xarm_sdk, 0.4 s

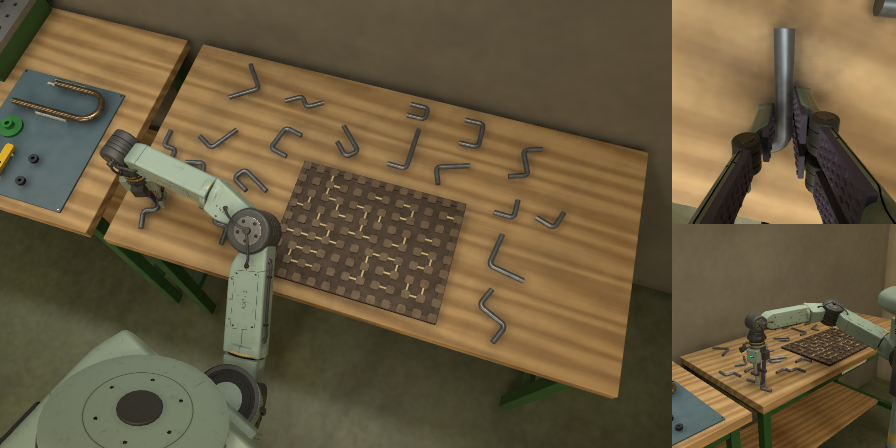R 470 535 21, 0 0 -100, 64 -77 0, 13. Base. Camera 295 -263 1332, 29 27 -92, 63 -78 -3
arm.set_servo_cartesian([470.2, 534.9, 20.6, 179.8, 0.1, 39.6])
arm.set_gripper_position(95)
base.move(0.0, 0.0, 0.0)

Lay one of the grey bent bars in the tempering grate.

arm.set_servo_cartesian([470.2, 534.9, 25.1, 179.8, 0.0, 39.7])
arm.set_gripper_position(0)
